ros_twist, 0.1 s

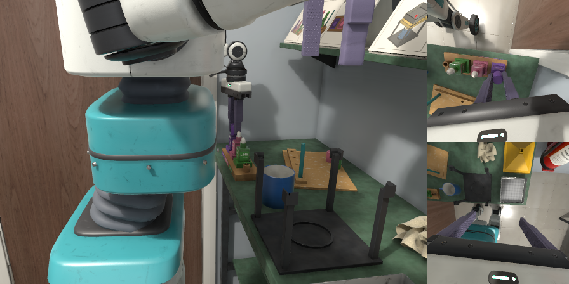R 277 -127 400, 0 0 -100, 0 -100 0, 128. L 242 534 101, 0 0 -100, -36 93 0, 27. Base. Camera 101 -575 427, 6 95 -32, 100 -6 1

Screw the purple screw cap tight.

right_twist: {linear: {x: 0.000, y: 0.000, z: 0.000}, angular: {x: 0.00, y: 0.00, z: 0.00}}
right_gripper: {position: 0.128}
left_twist: {linear: {x: 0.000, y: 0.000, z: 0.000}, angular: {x: 0.00, y: 0.00, z: 0.00}}
left_gripper: {position: 0.019}
cmd_vel: {linear: {x: 0.000, y: 0.000}, angular: {z: 0.00}}
